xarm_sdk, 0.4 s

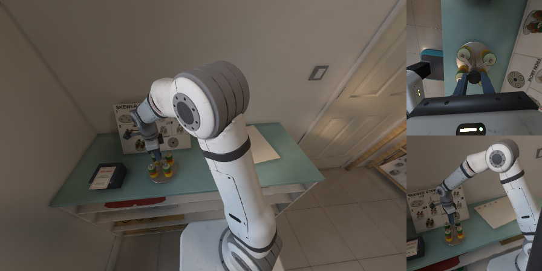R 438 326 153, 0 0 -100, 98 22 0, 30. Base. Camera 6 143 671, 72 -6 -69, -9 -100 0
arm.set_servo_cartesian([437.5, 326.1, 152.9, 179.9, 0.2, 102.7])
arm.set_gripper_position(233)
base.move(0.0, 0.0, 0.0)

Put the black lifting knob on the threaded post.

arm.set_servo_cartesian([437.5, 326.5, 151.0, 179.9, 0.3, 102.7])
arm.set_gripper_position(1)
base.move(-0.1, 0.1, 0.0)
